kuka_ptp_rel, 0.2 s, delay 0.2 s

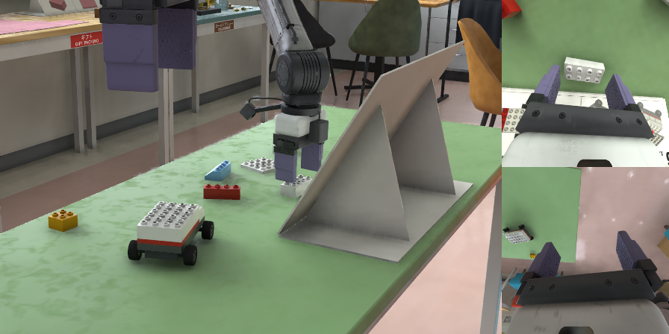R joints 27 61 -17 123 74 -114 41, 401 -382 1045, 0 0 -100, 0 -100 0, 94. L joints 70 52 -120 95 69 -47 -148, 426 340 743, 0 0 -100, 39 92 -1, 76. Torso joints 392. Base. Camera 602 -986 1151, -19 94 -29, 98 20 2

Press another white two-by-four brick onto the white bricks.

; hold
